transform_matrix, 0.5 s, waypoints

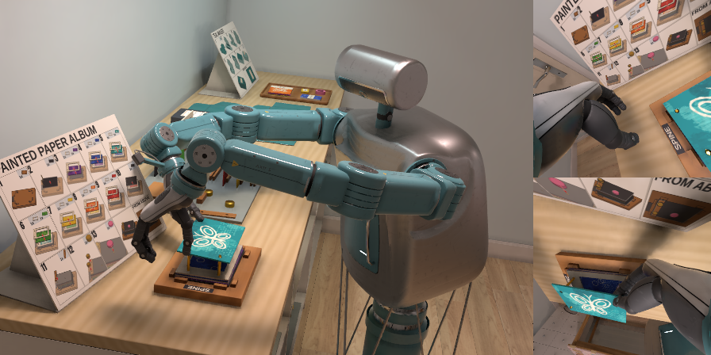R 600 68 90, -37 92 -13, -4 -16 -99, 0, tips 14 41 124, 21 51 125, 6 54 125. L 703 261 121, -19 6 -98, -93 30 20, 50, tips 15 -14 124, 21 -79 125, 4 -79 125. Base. Camera 933 1384 717, -32 -88 -35, -95 31 9
right matrix: 0.929 -0.042 -0.368 0.600 0.358 -0.158 0.920 0.068 -0.097 -0.987 -0.131 0.090; gripper: 0.000; thumb: 0.014 0.041 0.124; index: 0.021 0.051 0.125; middle: 0.006 0.054 0.125
left matrix: -0.304 -0.933 -0.193 0.703 -0.953 0.297 0.062 0.261 0.000 0.203 -0.979 0.121; gripper: 0.050; thumb: 0.015 -0.014 0.124; index: 0.021 -0.079 0.125; middle: 0.004 -0.079 0.125
base: 0.000 0.000 0.000

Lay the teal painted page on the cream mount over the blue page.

right matrix: 0.926 -0.032 -0.377 0.600 0.368 -0.158 0.916 0.068 -0.088 -0.987 -0.134 0.083; gripper: 0.001; thumb: 0.021 0.077 0.104; index: 0.018 0.026 0.110; middle: 0.005 0.037 0.116
left matrix: -0.304 -0.933 -0.193 0.702 -0.953 0.297 0.062 0.260 0.000 0.203 -0.979 0.121
